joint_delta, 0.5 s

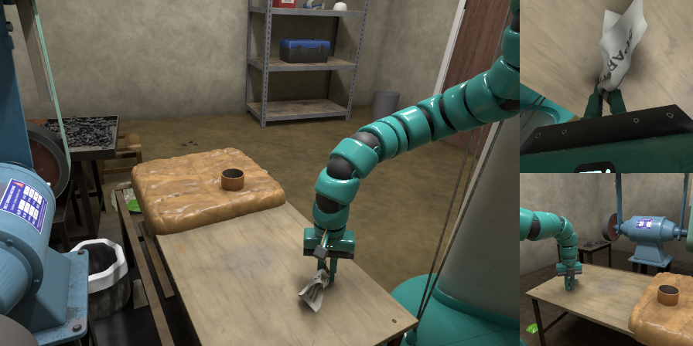R joints 43 -5 28 27 56 -30 -45, 220 -430 18, -3 8 -100, 26 -96 -8, 14. Torso joints 514. Camera 852 -350 598, -82 -35 -46, -41 91 5

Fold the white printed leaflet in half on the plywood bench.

R496488506508467518535499
